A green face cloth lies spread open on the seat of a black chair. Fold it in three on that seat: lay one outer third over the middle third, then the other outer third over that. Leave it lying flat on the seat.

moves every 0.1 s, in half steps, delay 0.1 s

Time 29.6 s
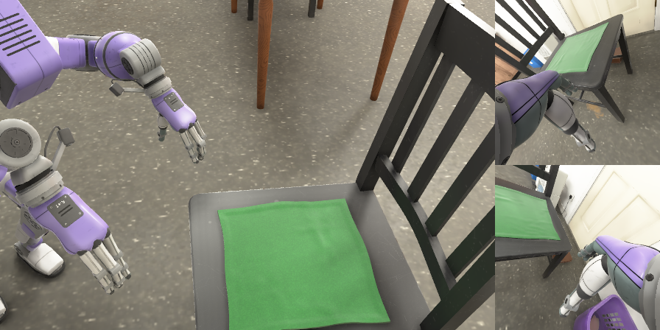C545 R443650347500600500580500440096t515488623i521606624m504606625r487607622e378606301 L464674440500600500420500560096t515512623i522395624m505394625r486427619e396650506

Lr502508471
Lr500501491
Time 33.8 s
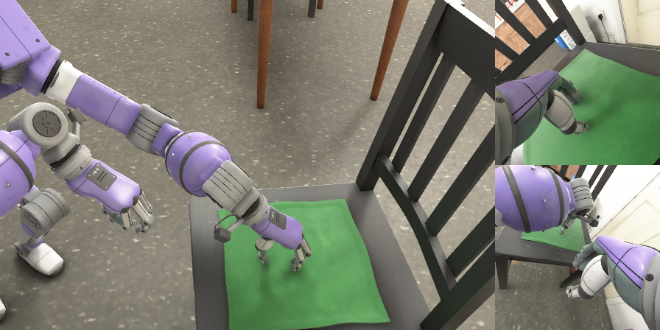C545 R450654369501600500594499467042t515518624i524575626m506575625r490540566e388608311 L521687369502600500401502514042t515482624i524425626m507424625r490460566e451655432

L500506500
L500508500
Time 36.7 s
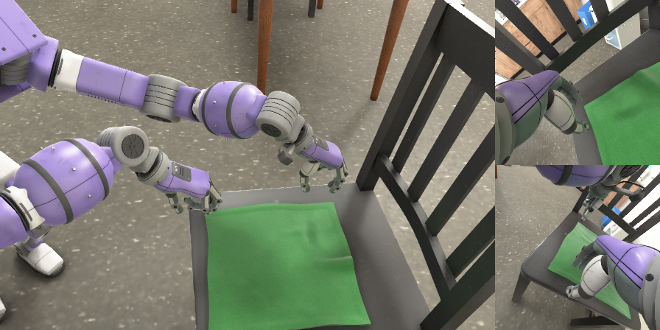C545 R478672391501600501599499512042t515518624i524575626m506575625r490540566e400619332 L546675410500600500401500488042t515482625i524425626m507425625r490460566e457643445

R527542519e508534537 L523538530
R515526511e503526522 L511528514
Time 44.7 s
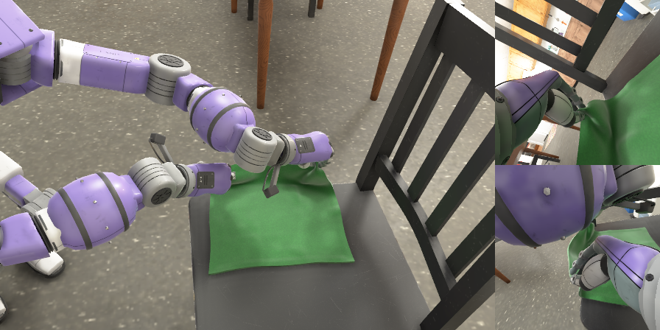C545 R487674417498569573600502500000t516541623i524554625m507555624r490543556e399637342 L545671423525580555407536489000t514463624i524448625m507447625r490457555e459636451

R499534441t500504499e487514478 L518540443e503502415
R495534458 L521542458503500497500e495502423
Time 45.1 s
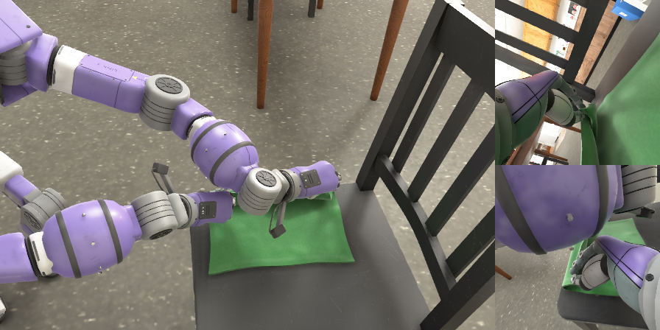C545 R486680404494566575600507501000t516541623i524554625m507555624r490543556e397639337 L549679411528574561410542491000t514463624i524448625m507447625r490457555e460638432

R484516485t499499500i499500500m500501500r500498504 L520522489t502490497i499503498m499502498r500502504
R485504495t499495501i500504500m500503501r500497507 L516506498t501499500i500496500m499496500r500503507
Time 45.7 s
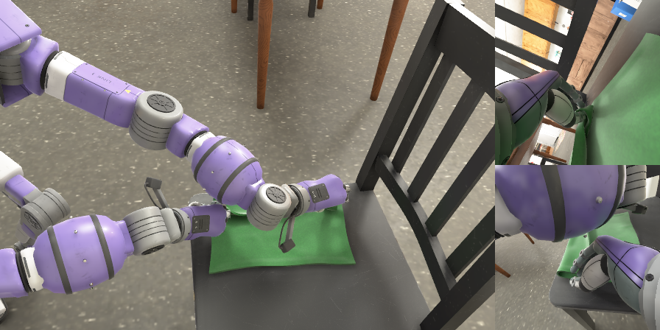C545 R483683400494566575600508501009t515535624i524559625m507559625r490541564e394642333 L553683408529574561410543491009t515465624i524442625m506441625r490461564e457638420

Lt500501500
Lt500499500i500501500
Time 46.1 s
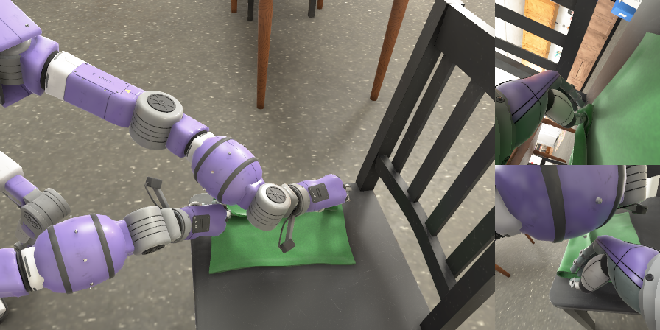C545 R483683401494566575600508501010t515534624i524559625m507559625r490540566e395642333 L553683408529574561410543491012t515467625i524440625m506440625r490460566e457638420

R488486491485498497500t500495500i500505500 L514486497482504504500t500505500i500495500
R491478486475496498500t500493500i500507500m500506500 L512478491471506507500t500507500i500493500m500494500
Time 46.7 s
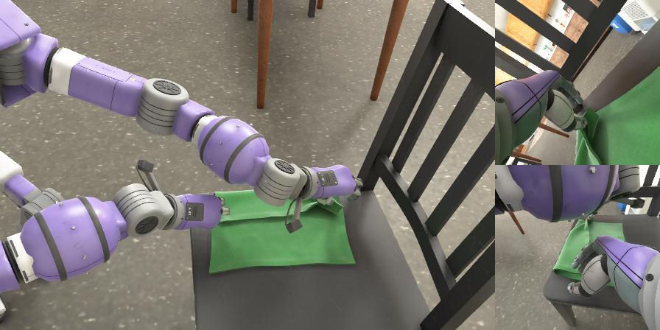C545 R481678396495581558600504502031t515524624i524570625m507570625r490540566e396630327 L556678404527588539407534486030t515475625i524431625m506430625r490460566e460634428

R509478451466494495500 L501482461463506508500
R512488438466494495500e501478494 L501494452461506509500
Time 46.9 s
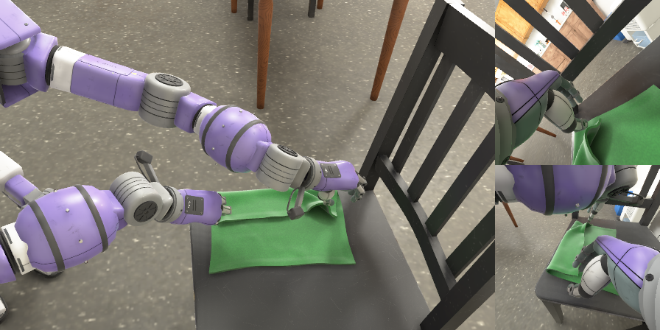C545 R482675392496588548600503503036t515522624i524572625m507572625r490540566e397625326 L556675401525593526406530484036t515478625i524428625m506428625r490460566e461633431

R515496431466496495500e499486494 L501502449461506509500
R516498427466496493500 L500504447461508507500
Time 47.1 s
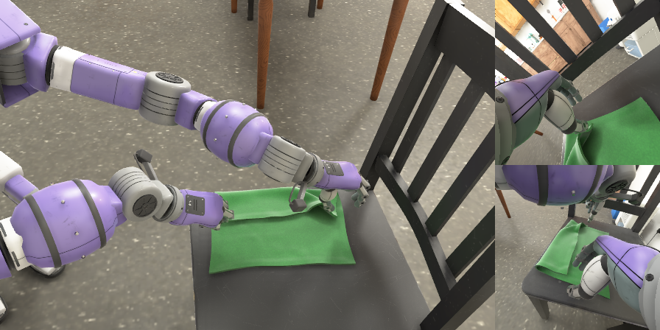C545 R484673383497594534600501506040t515519624i524575625m507575625r490540566e397621325 L556674394522597509404523482041t515481625i524425625m506425625r490460566e461632430

R517498430466496493500 L498504447463508506500
R515502431466496495500 L499508451463506508500
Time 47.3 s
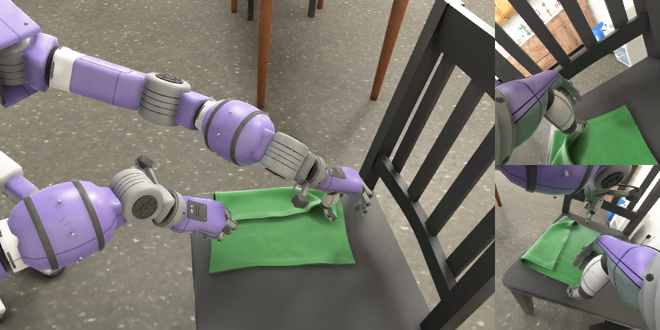C545 R485673377499597525600500507041t515519624i524575625m507575625r490540566e397620325 L556674389520598498404519482042t515481625i524425625m506425625r490460566e461632430

R514512433469496497500e500506500 L501518451465506508500
R513528440474496496500 L500530455473504506500
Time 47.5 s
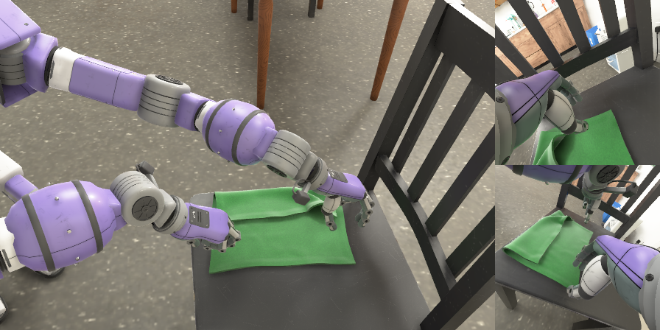C545 R487673370500599513600499508041t515519624i524575625m507575625r490540566e397618324 L556675383517597485403514482042t515481625i524425625m506425625r490460566e461632429

R509532457483498498500 L500532465482504504500
R503518479 L500518482
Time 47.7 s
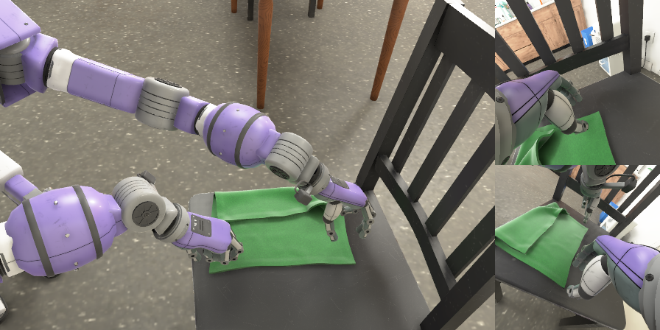C545 R488676363501600504600499510041t515519624i524575625m507575625r490540566e397620324 L556678378514596475402509482042t515481625i524425625m506424625r490460566e460633426

L501504496498500498500
L500500502
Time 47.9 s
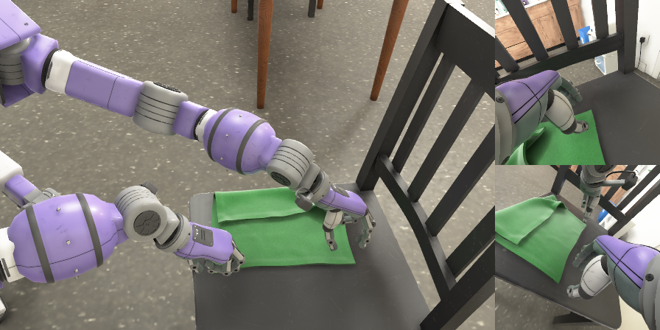C545 R488678360501600501599499510041t515519624i524575625m507575625r490540566e396621324 L556680376513595471402508483042t515481625i524425625m506424625r490460566e460633423

hold
hold
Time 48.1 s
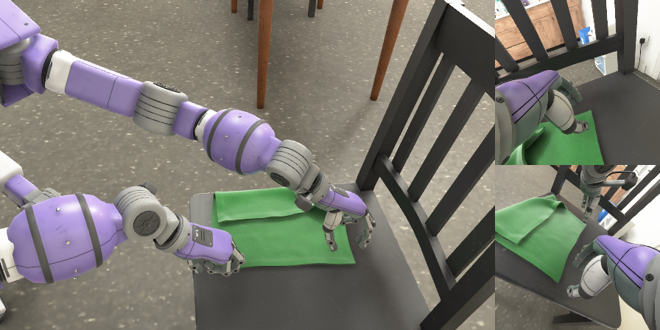C545 R488678360501600501600499510041t515519624i524575625m507575625r490540566e396621324 L556680376514595471402509483042t515481625i524425625m506425625r490460566e460633424

R508502527506498499500 L504496526508502498500t500497500i500501500
R514506554510496498500 L509492555515502494500t501492499i500503500m500502500r500500499
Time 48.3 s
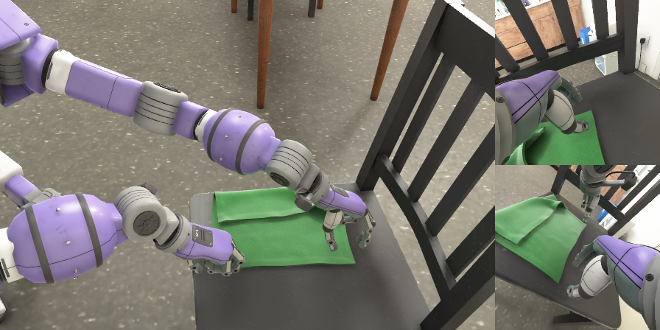C545 R488678360501600501600499510041t515519624i524575625m507575625r490540566e396621324 L556680376514595471402509483042t515481625i524425625m506424625r490460566e460633424

R518508580514494499500 L512488581521504493500t500496500i500505500m500504500r500499500
R520510586516494498500 L512488590523504493500t500496500i500505500m500504500r500499500e506500570
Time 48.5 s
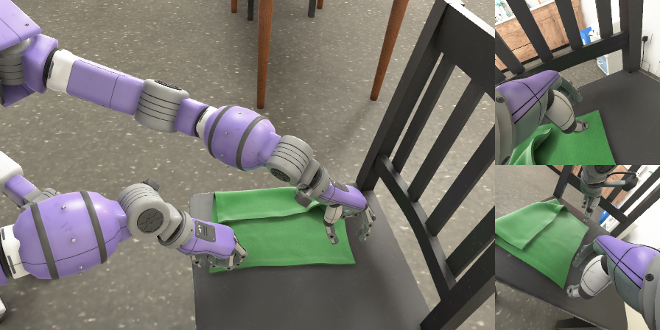C545 R490679365502600504599497511041t515519624i524575625m507575625r490540566e398622327 L557679381515596476402511484038t515478624i524426625m506425625r490460566e460634428

R522516585516494498500 L508496588521504493500i500504500m500504500r500500501
R520520578514494499500 L504508581517502494500i500501500m500501500
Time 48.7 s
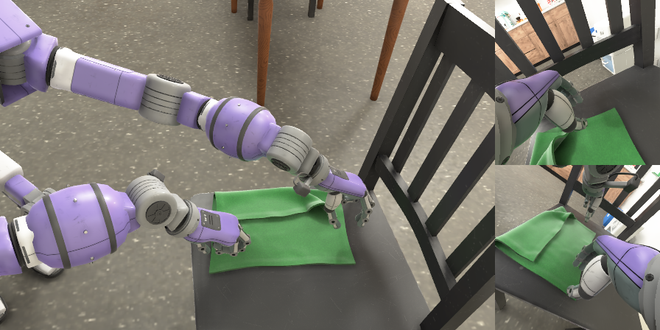C545 R492680374502600510599497513041t515519624i524575625m507575625r490540566e400624333 L558678390517597483402515487032t515476624i524429625m506428625r490459566e461634435

R514526560 L497522560510502498500t500492498i500504499m500503499r500500498
R509528541 L493530543t500499500i500501500m500500501r500500499
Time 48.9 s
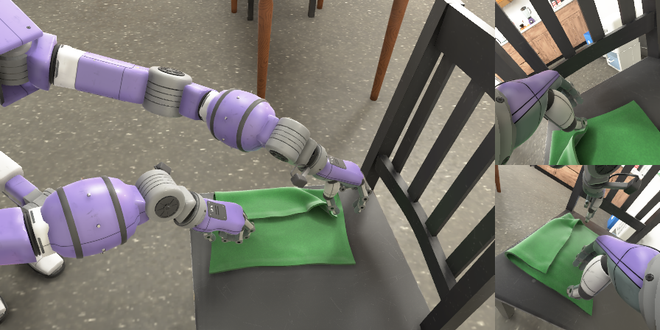C545 R494682383502599515599496515041t515519624i524575625m507575625r490540566e402626339 L558679399520598490402518489030t515475624i524431625m506430625r490460566e461635442

R505520523 L493524524t500495499i500503500m500503500r500500499
Lt500504501i500499501m500501501r500500501
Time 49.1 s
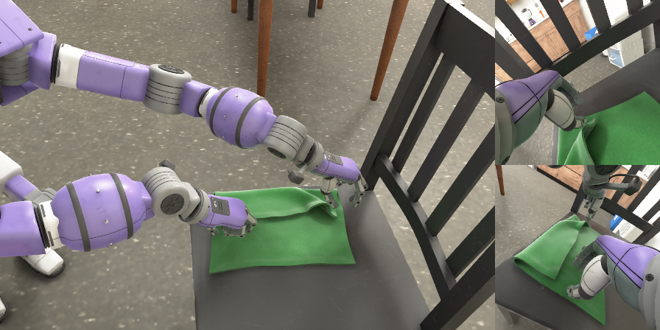C545 R495685387502599516599496516041t515519624i524575625m507575625r490540566e403628344 L558682404520598491402519489024t515471624i524433625m506431625r490459565e460636446

R500500500 L500500500i500499500m500501500
hold
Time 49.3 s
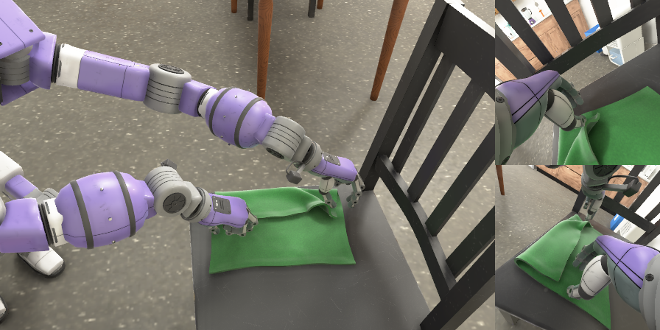C545 R495685388502599516599495516041t515519624i524575625m507575625r490540566e403629345 L557683405520598491402519489023t515471624i524433625m506432625r490460565e460637447

hold
R500506500 L500504500
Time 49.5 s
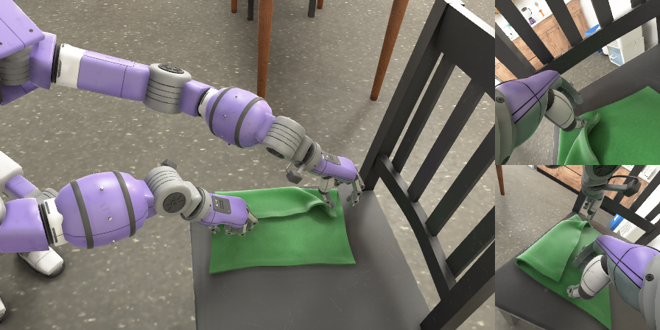C545 R495685389502599516599495516041t515519624i524575625m507575625r490540566e403629345 L558683405520598491402519489027t515474624i524432625m506432625r490459566e460637447

R500510500 L500510500
R500512500 L500512500
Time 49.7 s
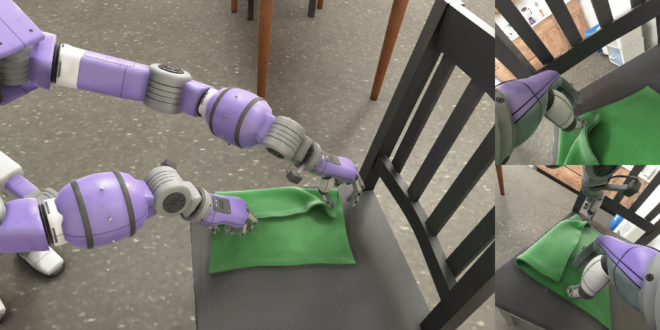C545 R495686389502599516599495516041t515519624i524575625m507575625r490540566e403629346 L558683405520598491402519489028t515474624i524432625m506432625r490459566e460637447

L500508500
R500506500 L500506500
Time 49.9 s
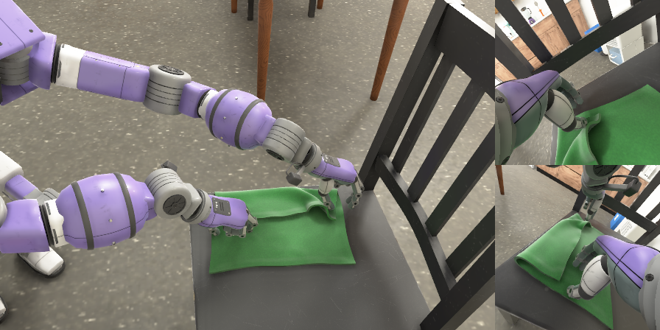C545 R495687389502599516599495516041t515519624i524575625m507575625r490540566e403629346 L558684405520598491402519489028t515474624i524432625m506432625r490459566e459638446

Rt500499500 L500506500
L500506500
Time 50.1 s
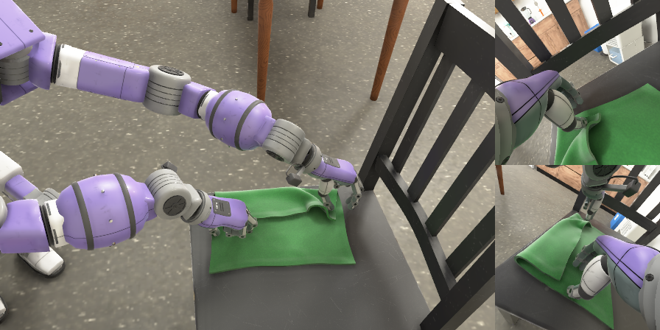C545 R495687389502599516599495516041t515519624i524575625m507575625r490540566e403630346 L558685405520598491402519489028t515474624i524432625m506432625r490459566e459638446

L500506500
hold
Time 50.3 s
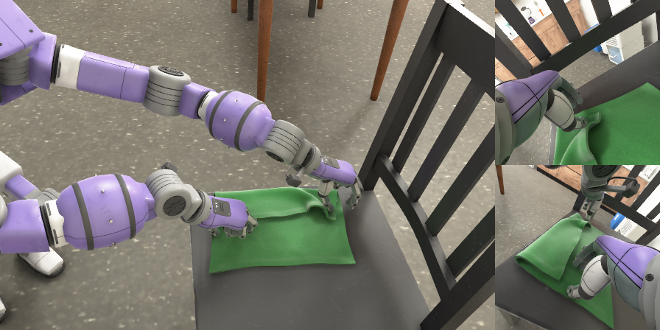C545 R495687389502599516599495516041t515519624i524575625m507575625r490540566e403630346 L558685405520598491402519489028t515474624i524432625m506432625r490459566e459638446

Rt501499501 Lt500501500
hold
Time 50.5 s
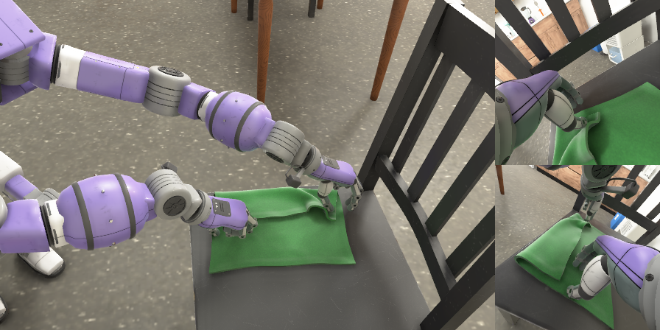C545 R495687389502599516599495516041t515519624i524575625m507575625r490540566e403630346 L557686405520598491402519489028t515474624i524432625m506432625r490459566e459638446

Rt501498501
hold
L500502500
R500506500 L500504500t500502500
hold
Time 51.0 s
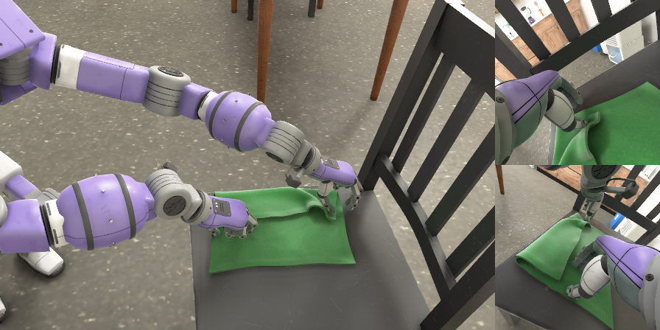C545 R495687388502599516599495516041t515519625i524575625m507575625r490540566e403630346 L557686405520598491402519489028t515474624i524432625m506432625r490459566e459638446

R500504500 L500504500
hold
Rt500497500
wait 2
L504504499t499503501
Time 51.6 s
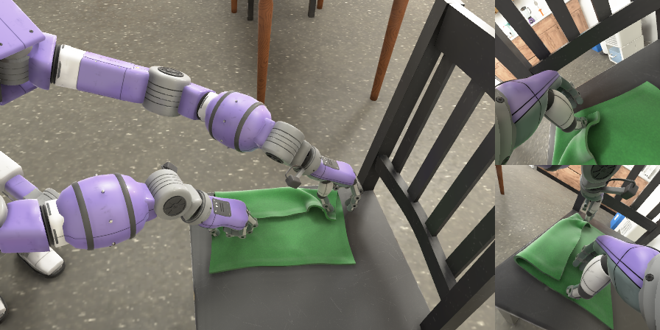C545 R495687388502599516599495516041t515519625i524575625m507575625r490540566e403630346 L557686405520598491402519489027t515474624i524432625m506432625r490459566e459638446

L508504500
L513502501
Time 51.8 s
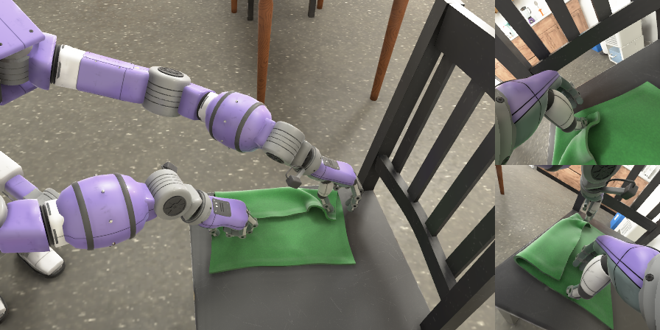C545 R495687388502599516599495516041t515519624i524575625m507575625r490540566e403630346 L558686405520598491402519489029t515475624i524432625m506432625r490459566e459638446

L516504500
R500502500 L518504500
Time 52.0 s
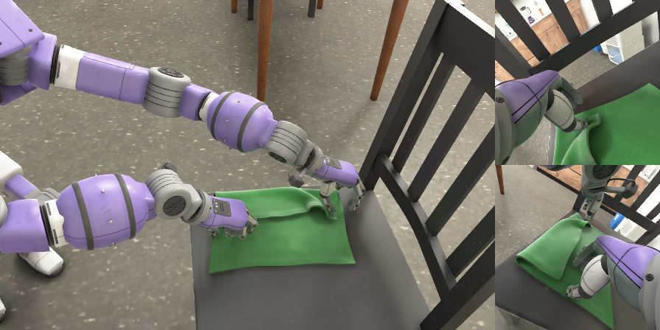C545 R495687388502599516599495516041t515519624i524575625m507575625r490540566e403630346 L559686405519598491402518489031t515477625i524432625m506432625r490459566e460638444

L518504500t500498500
R500504500 L515506501
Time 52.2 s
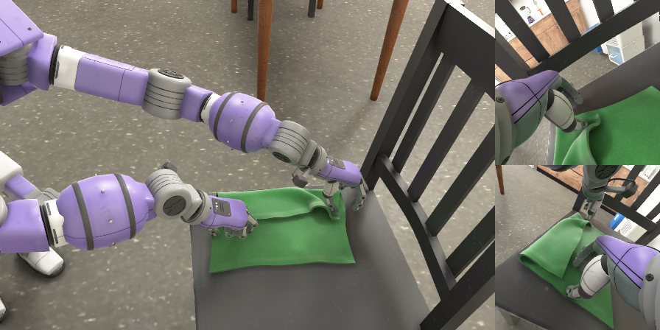C545 R495687388502599516599495516041t515519624i524575625m507575625r490540566e403630346 L561686405519598491402518489032t514478625i524432625m506432625r490459566e460637441

L509504502t500497499
Rt499497500 Lt501496499
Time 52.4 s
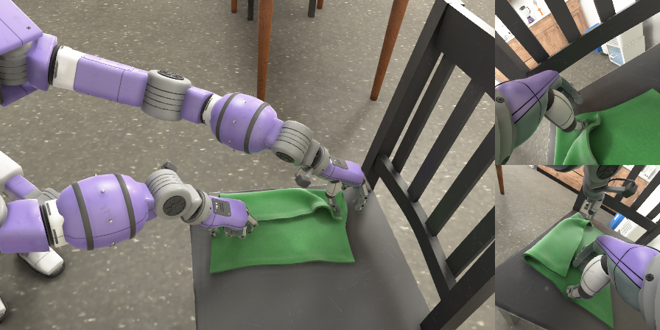C545 R495687388502599516599495516041t515519624i524575625m507575625r490540566e403630346 L562686405519598491402518489032t514478625i524432625m506432625r490459566e460636438

Lt501495499
L502504500
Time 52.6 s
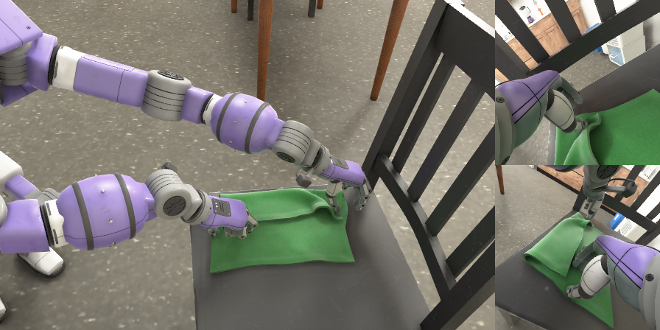C545 R495687388502599516599495516041t515519624i524575625m507575625r490540566e403630346 L562686406519598491402518489030t515477625i524432625m506432625r490459566e461635438

L502504500t500496499
hold
